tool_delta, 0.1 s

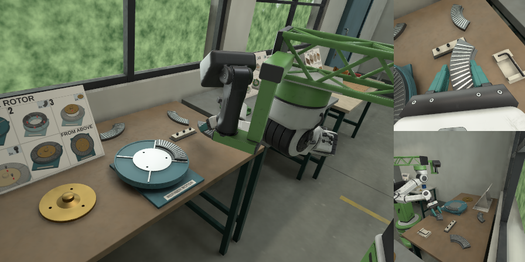R 125 594 1102, -40 69 60, 83 0 55, 51. Base. Camera 700, 6 49 87, 99 -13 0

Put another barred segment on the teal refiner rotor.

R508462503487501512487 B500500500
